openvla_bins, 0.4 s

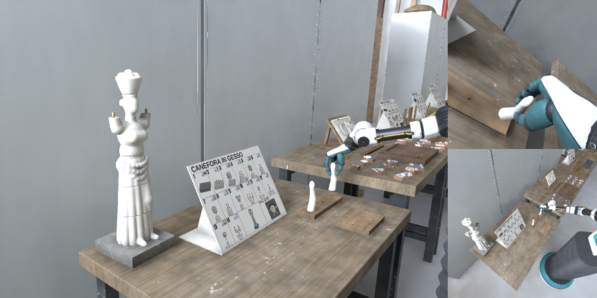R 483 104 1594, -1 97 22, -77 -15 62, 14, tips 15 33 125, 24 61 125, 6 63 126, -10 42 56, -22 42 51. Base. Camera 585, 1 -97 -22

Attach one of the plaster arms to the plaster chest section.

107 71 98 125 147 124 1 129 131 127 128 127 128 128 126 127 128 129 127 128 128 128 128 128 128
